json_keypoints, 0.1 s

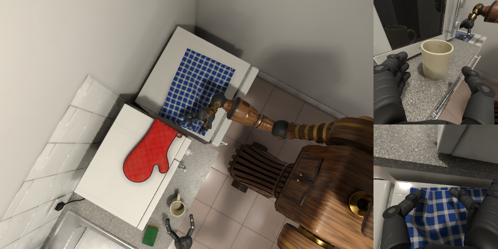R 606 -17 65, 12 66 -74, 97 10 24, 52, tips 0 -36 145, 23 102 130, 0 34 146, -23 102 130. L 456 465 134, 63 -75 -21, -77 -64 0, 108, tips 0 63 145, 23 -62 147, 0 -62 147, -23 -61 147. Camera 616 99 1385, 4 -8 -100, -88 -48 0
{"right": {"points": [591.6, -96.5, 154.5, 570.8, -20.9, 56.7, 640.7, -13.8, 74.2], "thumb": [0.0, -35.9, 145.1], "index": [23.0, 102.2, 129.6], "middle": [0.0, 34.2, 146.4], "ring": [-23.0, 102.2, 129.5]}, "left": {"points": [380.8, 554.8, 158.4, 406.9, 423.7, 133.6, 505.0, 505.3, 133.9], "thumb": [0.0, 63.4, 145.3], "index": [23.0, -62.1, 146.8], "middle": [0.0, -61.9, 146.8], "ring": [-23.0, -61.4, 146.9]}}

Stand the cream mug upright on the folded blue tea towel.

{"right": {"points": [591.6, -96.5, 154.3, 570.8, -20.9, 56.6, 640.6, -13.8, 74.0], "thumb": [0.0, -35.8, 145.2], "index": [23.0, 102.6, 129.4], "middle": [0.0, 34.3, 146.3], "ring": [-23.0, 102.5, 129.2]}, "left": {"points": [385.5, 546.9, 150.9, 411.4, 415.7, 126.2, 509.8, 497.5, 126.5], "thumb": [0.0, 63.8, 145.2], "index": [23.0, -62.4, 146.7], "middle": [0.0, -62.0, 146.9], "ring": [-23.0, -61.7, 146.8]}}
